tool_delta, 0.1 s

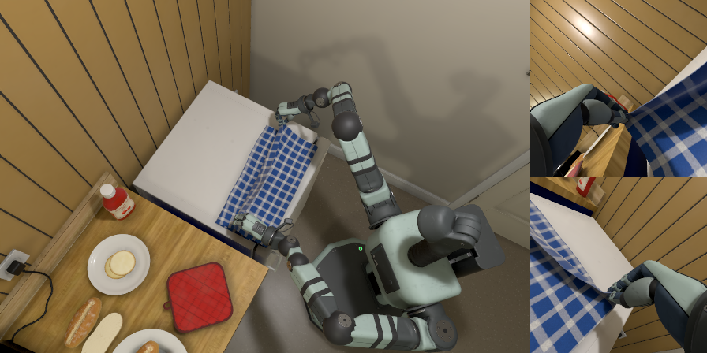R 117 1317 776, -24 96 -12, -96 -22 15, 0, tips 11 32 105, 17 39 104, 2 38 105, -11 38 102. L -31 1314 400, -65 67 37, 59 75 -31, 0, tips 10 -36 105, 15 -44 106, 4 -40 107, -10 -38 102. Camera 1417, 4 92 39, 100 -5 0

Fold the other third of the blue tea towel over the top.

R498501504505500501501t504522491i499489495m502495497r500500500 L499500505497500500500t505476491i502514494m500508495
